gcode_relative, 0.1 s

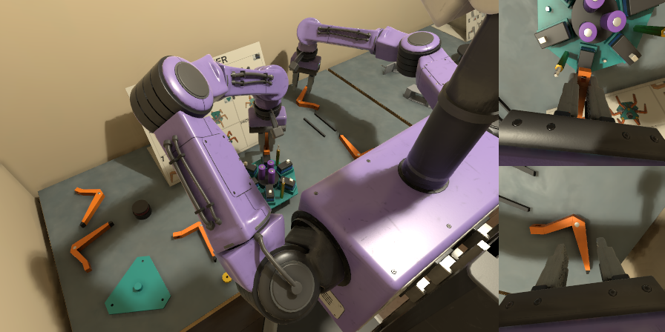R 645 -321 57, 0 0 -100, 84 54 -1, 43. L 440 -9 108, 0 0 -100, 52 86 0, 15. Base. Camera -47 360 745, 54 -35 -77, -56 -83 -2

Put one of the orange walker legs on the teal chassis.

T2 G91 G1 X-1.3 Y0.6 Z0.0 A0.0 B0.0 C0.0 S6.8
